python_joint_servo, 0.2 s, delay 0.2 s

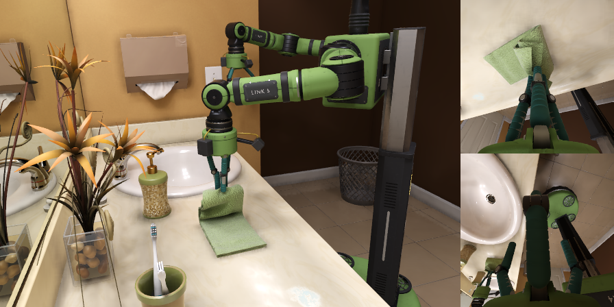R joints 96 3 -78 71 -88 103 -111, 495 42 1054, 0 0 -100, 0 -100 0, 102. L joints 94 112 -100 94 88 -84 31, 237 617 912, 1 0 -100, 76 -65 1, 8. Torso joints 724. Camera -198 1319 1272, 48 -82 -32, -87 -49 -4
right.servo_j([1.673, 0.048, -1.367, 1.231, -1.543, 1.801, -1.946])
right.gripper.move(0.102)
left.servo_j([1.639, 1.960, -1.740, 1.636, 1.542, -1.462, 0.537])
left.gripper.move(0.008)
torso.move(0.724)

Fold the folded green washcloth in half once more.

right.servo_j([1.671, 0.047, -1.368, 1.231, -1.544, 1.799, -1.946])
left.servo_j([1.649, 2.002, -1.894, 1.453, 1.568, -1.314, 0.314])
left.gripper.move(0.005)
torso.move(0.725)
